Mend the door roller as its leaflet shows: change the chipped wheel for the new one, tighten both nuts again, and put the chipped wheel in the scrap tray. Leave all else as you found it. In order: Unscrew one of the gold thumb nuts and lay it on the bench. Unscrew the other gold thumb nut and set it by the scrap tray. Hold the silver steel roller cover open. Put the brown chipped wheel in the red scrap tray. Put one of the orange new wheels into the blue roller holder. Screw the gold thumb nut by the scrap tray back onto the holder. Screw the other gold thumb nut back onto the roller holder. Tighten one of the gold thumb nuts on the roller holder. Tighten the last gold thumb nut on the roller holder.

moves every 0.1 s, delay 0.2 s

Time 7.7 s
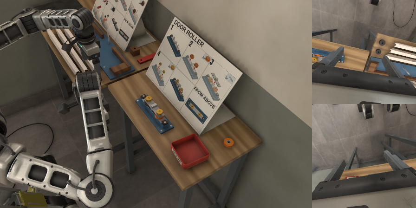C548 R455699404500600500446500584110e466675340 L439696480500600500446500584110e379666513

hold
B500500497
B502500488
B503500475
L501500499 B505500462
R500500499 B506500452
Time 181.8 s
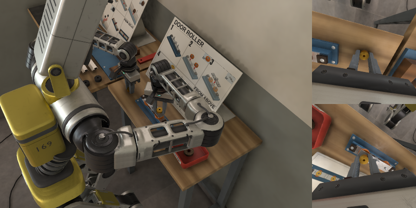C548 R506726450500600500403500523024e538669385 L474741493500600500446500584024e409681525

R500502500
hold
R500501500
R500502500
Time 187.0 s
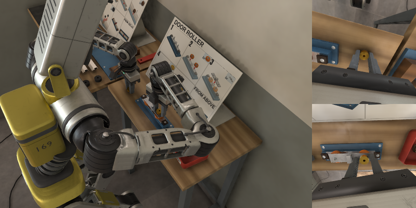C548 R506728450500600500582500443033e536680384 L474741493500600500446500584024e409681525

R500500500500445500500
R500500499500445500500
R500499500500446500500
R500500499500446500500
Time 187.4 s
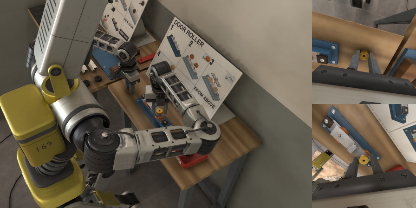C548 R506728450500600500597500523033e537677384 L474741493500600500446500584024e409681525

R500500500500445500500
R500500500500445500500
R500501500500445500500
R500500500500445500500
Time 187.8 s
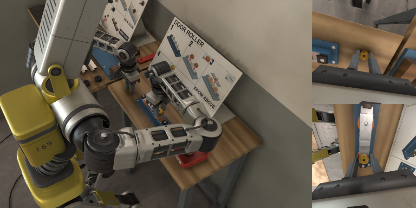C548 R506728449500600500549500587033e537674384 L474741493500600500446500584024e409681525

R500500500500446500500
R500500500500446501500
R501500500500445500500
R501499500500445500500
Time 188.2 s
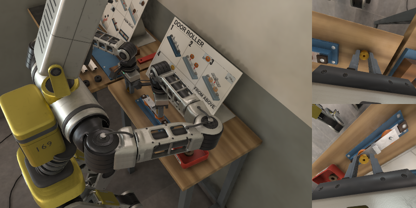C548 R506728450500600500469500595033e538672384 L474741493500600500446500584024e409681525

R500500500500447500500
R500500500500456500500
R499500500500467500500
R499500500500481500500
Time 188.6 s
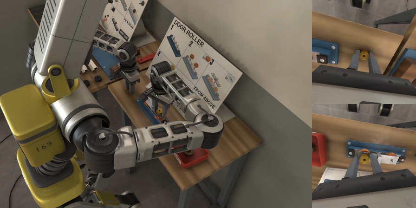C548 R507728450500600500410500544033e538670384 L474741493500600500446500584024e409681525

hold
hold
hold
R500500500500501500487
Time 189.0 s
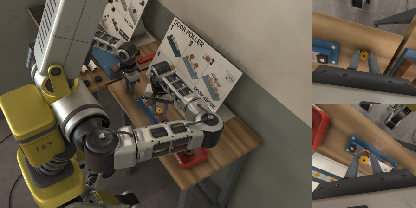C548 R506728450500600500402500522033e538670385 L474741493500600500446500584024e409681525

hold
R501500500
hold
R501500500500500500495
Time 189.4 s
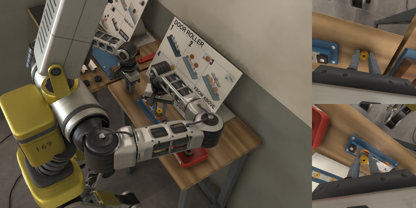C548 R506728450499600500403499523024e538670385 L474741493500600500446500584024e409681525

R501501500
R501501500500507500500
R501501500500519500500
R501501500500533500500
R501501500500545500500
R501501500500553500500
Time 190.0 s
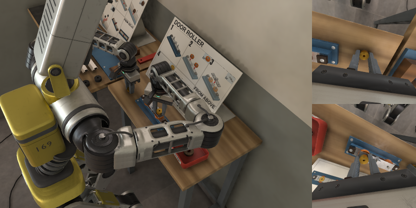C548 R506728450500600500409499541024e538670384 L474741493500600500446500584024e409681525

R500501500500555500500
R500501500499555500500
R501501500499555500500
R501501500500555500500
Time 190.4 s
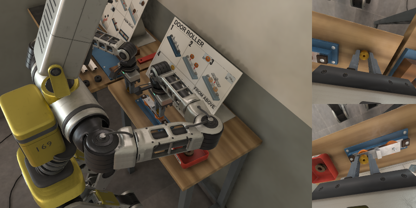C548 R506728450500600500464500593024e538672384 L474741493500600500446500584024e409681525

R501501500500555500500
R501501500500555500500
R501501500500555500500
R501501500500555500500
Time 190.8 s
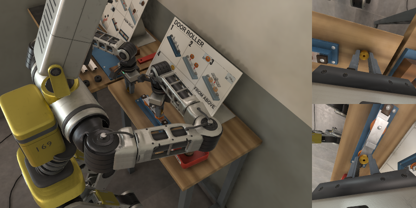C548 R506728449499600500545500589024e537674384 L474741493500600500446500584024e409681525

R501500500500555500500
R501501500500555500500
R501501500500555500500
R501501500499555500500
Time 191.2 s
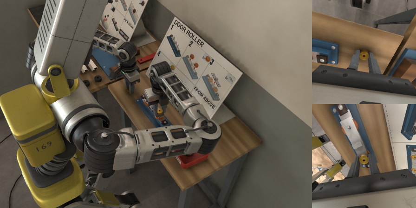C548 R506728449500600501596500527024e537677384 L474741493500600500446500584024e409681525

R501501500499555500500
R501501500500555500500
R501500500500555500500
R501500500500549500500
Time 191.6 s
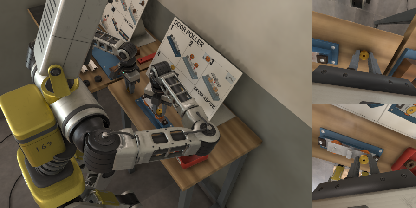C548 R506728449500600500585500447024e536680384 L474741493500600500446500584024e409681525

R501500500500539500500
R501500501500526500500
hold
hold
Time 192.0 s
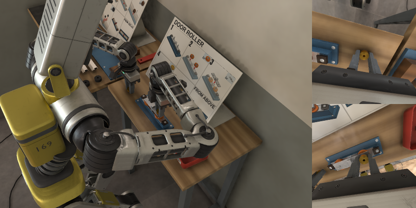C548 R506728449500600500534500406024e535683384 L474741493500600500446500584024e409681525

R501500501500500500500
hold
R501500501500500500515
R500500501500500499509
hold
R499500500500499500500
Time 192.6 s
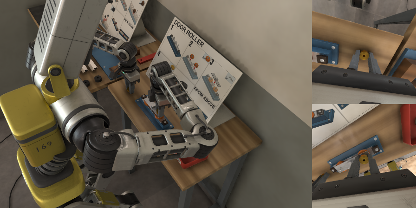C548 R506728449499600500529500404024e535683384 L474741493500600500446500584024e409681525

R500500500500492500500
R500500500500481500500
R500500499500467500500
R500500499500455500500
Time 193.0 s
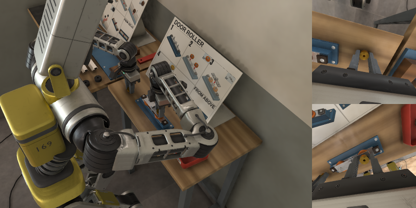C548 R506728450500600500537500407033e535682385 L474741493500600500446500584024e409681525

R500500500500448501500
R500500500500445501500
R500500500500445500500
R500500500501445500500
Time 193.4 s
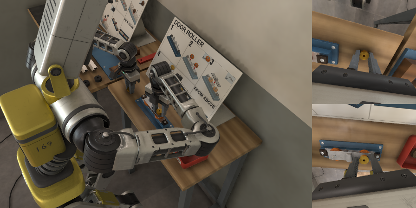C548 R506728449500600500588500452033e536679384 L474741493500600500446500584024e409681525

R500500500500445500500
R501500500500446500500
R500500500500446500500
R500500499500445500500
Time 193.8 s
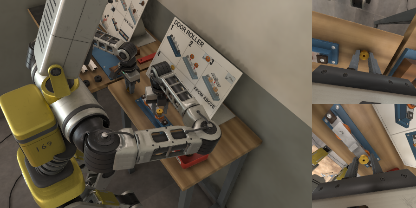C548 R506728449500600500595500533033e537676384 L474741493500600500446500584024e409681525

R500500500500445500500
R500500501500445500500
R500500501500445500500
R500500500500446500500
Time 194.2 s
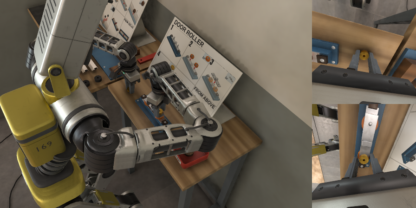C548 R507728449500600500549500587033e537674384 L474741493500600500446500584024e409681525

R500500499500446500500
R500500500500445500500
R500500500500445500500
R500500500500445500500
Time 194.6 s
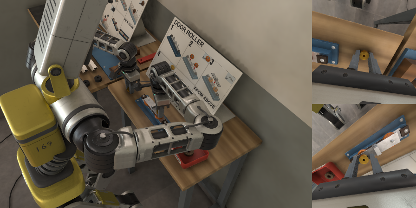C548 R506728450500600500460500592033e538672385 L474741493500600500446500584024e409681525

R500500500500451500500
R500499500500461500500
R500499500500474500500
hold
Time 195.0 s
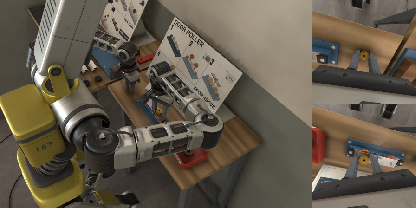C548 R506728450500600500410500544033e538670385 L474741493500600500446500584024e409681525

R500500500499498500500
hold
R500500500500500500500
hold
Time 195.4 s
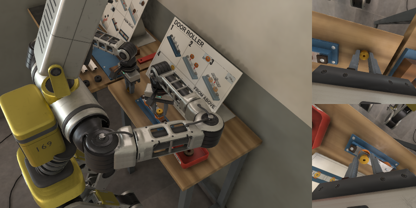C548 R506728450500600500403500522033e538670385 L474741493500600500446500584024e409681525

R500500500500500500487
hold
hold
hold
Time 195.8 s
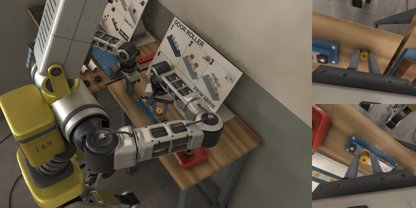C548 R506728450500600500403500522031e538670385 L474741493500600500446500584024e409681525

hold
R500501500500500500495
R500501500500507500500
R500501500500519500500
R500501500500533500500
R501501500500545500500
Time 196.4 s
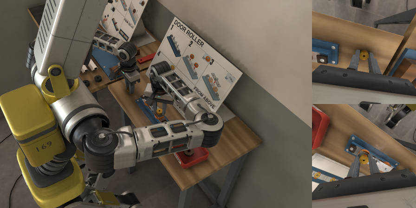C548 R506728450500600500403500526024e538670385 L474741493500600500446500584024e409681525

R501501500500553500500
R501501500500555500500
R501501500500555500500
R501501500500555500500
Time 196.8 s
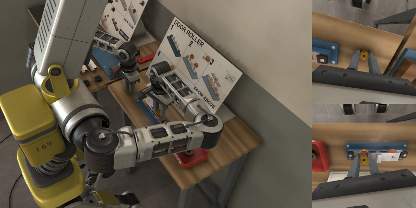C548 R506728450500600500446500584024e538672384 L474741493500600500446500584024e409681525

R501501500500555500500
R501501500500555500500
R501501500500555500500
R501501500500554500500
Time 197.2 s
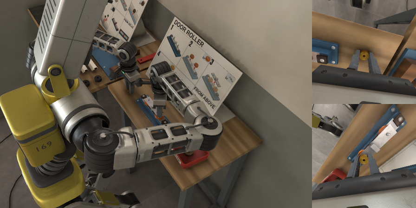C548 R506728450500600500526500597024e537674384 L474741493500600500446500584024e409681525

R501501500500554500500
R501501500500555500500
R501501500500555500500
R501501500500555500500
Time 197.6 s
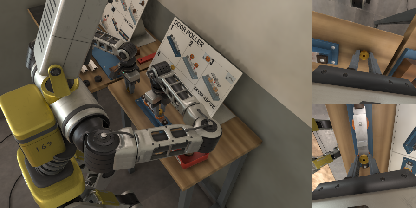C548 R506728449500600500583500556024e537676384 L474741493500600500446500584024e409681525

R501501500500555500500
R501501501500555500500
R501501501500555500500
R501501501500555500500
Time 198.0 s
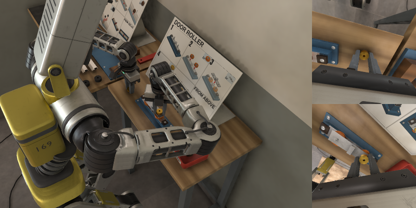C548 R506728449500600500594500466024e536680384 L474741493500600500446500584024e409681525

R501501501500550500500
R501501501500540500500
R501500501500526500500
R501500501500511500500
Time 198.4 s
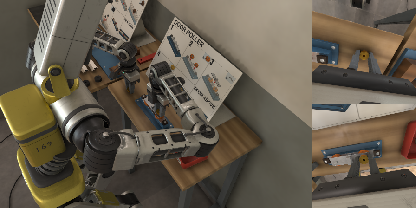C548 R506728449500600500544500410024e535683384 L474741493500600500446500584024e409681525

hold
hold
R501500501500500500515
R501500501500500500509
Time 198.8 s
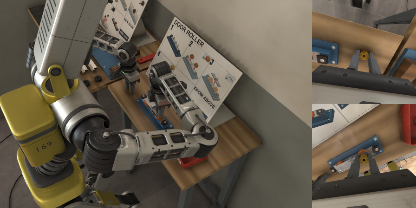C548 R506728449500600500529500404024e535683384 L474741493500600500446500584024e409681525

hold
hold
R499500500500493500500
R499500500500481500500
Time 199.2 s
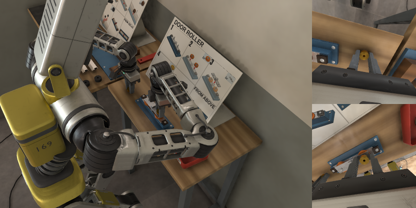C548 R506728450500600500529500404033e535683384 L474741493500600500446500584024e409681525

R500500500500467500500
R501501499500454500500
R501501500500447500500
R500500500500446500500
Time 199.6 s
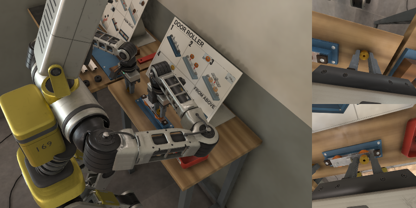C548 R506728450500600500569500428033e536681384 L474741493500600500446500584024e409681525

R500500500500446500500
R500500499500445501500
R499500499500445501500
R500499500501445500500
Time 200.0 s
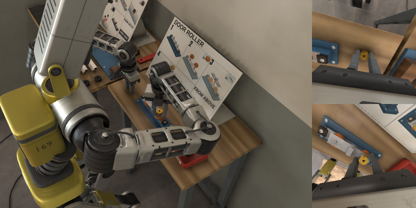C548 R506728449500600500600500502033e537678384 L474741493500600500446500584024e409681525

R500499501500445500500
R500500500500445500500
R500500500500445500500
R500500500500446500500
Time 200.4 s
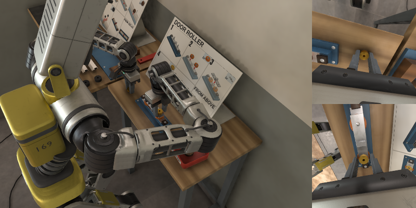C548 R506728450500600500573500568033e537676384 L474741493500600500446500584024e409681525

R500500500500446500500
R500500500500445500500
R500500500500445500500
R500500500500445500500
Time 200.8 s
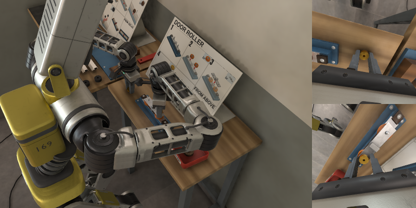C548 R506728450500600500489500599033e538673384 L474741493500600500446500584024e409681525

R500500500500445500500
R500500500500446500500
R500500501500451500500
R500500501500461500500
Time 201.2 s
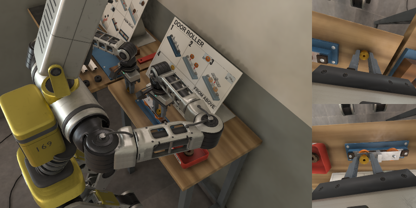C548 R506728450500600500420500559033e538671385 L474741493500600500446500584024e409681525

R500500500500474500500
hold
R500500500500498500500
hold
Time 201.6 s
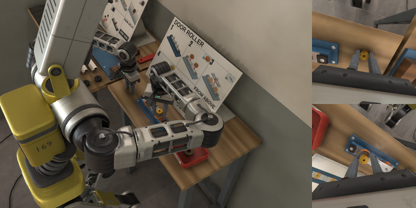C548 R506728450500600500403500523033e538670385 L474741493500600500446500584024e409681525

hold
R500500500500500500487
hold
hold
hold
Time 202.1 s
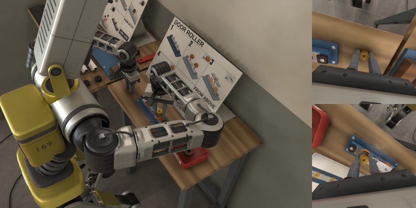C548 R506728450500600500403500522024e538670385 L474741493500600500446500584024e409681525

R500500500500500500495
hold
R500501500500507500500
R500501500500519500500
R500501500500533500500
R500501500500545500500
R500501500500552500500
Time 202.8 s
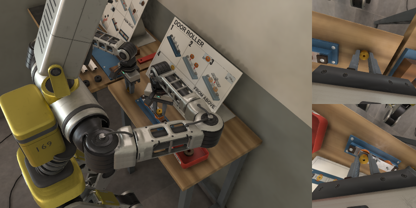C548 R506728450500600500406500535024e538670385 L474741493500600500446500584024e409681525

R500501500500555500500
R499501500500555500500
R499501500500555501500
R499501500500555501500
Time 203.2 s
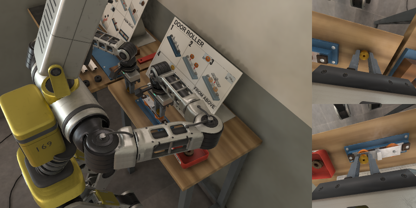C548 R507728450500600500465500594024e538672385 L474741493500600500446500584024e409681525

R499501500500554500500
R499501500500554500500
R499501500500555500500
R499501501500555500500
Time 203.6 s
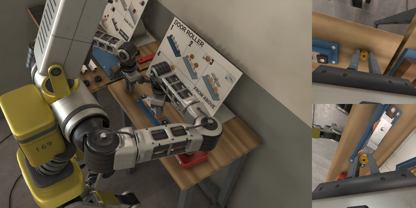C548 R507728449500600500535500594024e537674384 L474741493500600500446500584024e409681525

R500501501500555500500
R500501501500555500500
R500501501500555500500
R500501501501555500500
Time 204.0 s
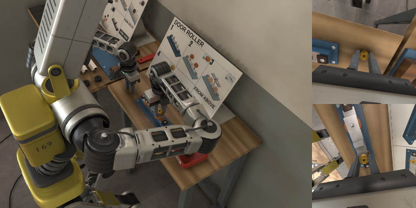C548 R506728449500600500596500527024e537677384 L474741493500600500446500584024e409681525

R500501501501555500500
R501501501500555500500
R501501501500555500500
R501501501500549500500
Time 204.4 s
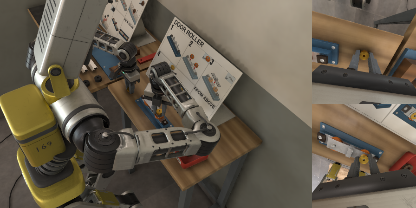C548 R506728449500600500585500447024e536681384 L474741493500600500446500584024e409681525

R501501501500539500500
R501501501500526500500
R502501501500512500500
hold
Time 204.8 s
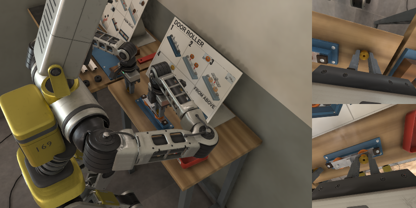C548 R506728449500600500535500406024e535683384 L474741493500600500446500584024e409681525

hold
R500500500500500500500
hold
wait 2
R500500500500500500515
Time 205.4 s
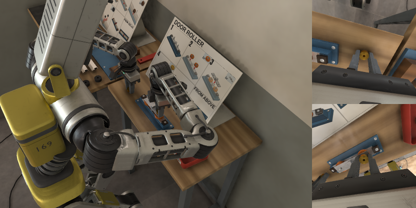C548 R506728449499600500529500404024e535683384 L474741493500600500446500584024e409681525

R501500500500499500509
hold
R501500501
R501500501500499499500
R500499500500490499500
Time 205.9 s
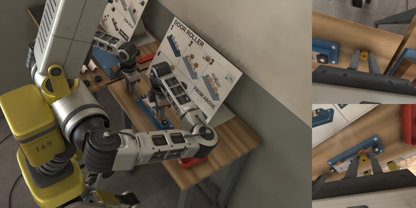C548 R506728449499600500529500404033e535683384 L474741493500600500446500584024e409681525

R500499499500477500500
R500500500500463500500
R500501500500452500500
R500500500500447501500
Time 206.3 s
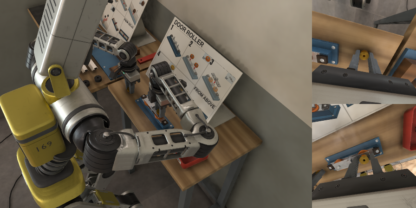C548 R506728449500600500551500414033e536682384 L474741493500600500446500584024e409681525

R500500500500446501500
R500500500501445500500
R500500500501445500500
R500500500500445500500
